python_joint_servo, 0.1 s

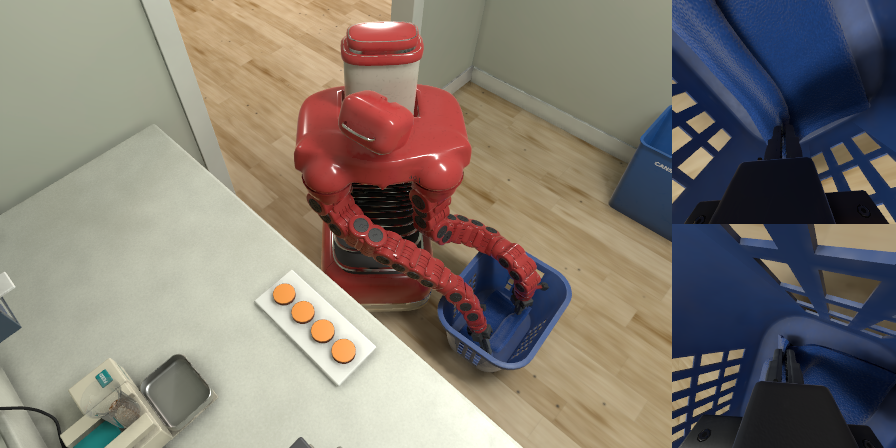R joints -48 25 -10 -5 -29 -10 116, 441 407 57, 33 37 -87, -38 -79 -48, 5. L joints 42 3 29 23 55 -32 -110, 278 557 54, 3 11 -99, -94 -32 -7, 4. Torso joints 24. Camera 1107 -83 1846, -58 -4 -81, -1 100 -5
right.servo_j([-0.837, 0.433, -0.172, -0.090, -0.510, -0.169, 2.022])
right.gripper.move(0.005)
left.servo_j([0.726, 0.056, 0.505, 0.410, 0.955, -0.559, -1.913])
left.gripper.move(0.004)
torso.move(0.024)

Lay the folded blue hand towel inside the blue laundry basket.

right.servo_j([-0.825, 0.414, -0.163, -0.066, -0.400, -0.177, 1.927])
right.gripper.move(0.000)
left.servo_j([0.638, 0.060, 0.497, 0.385, 0.893, -0.565, -1.918])
left.gripper.move(0.000)
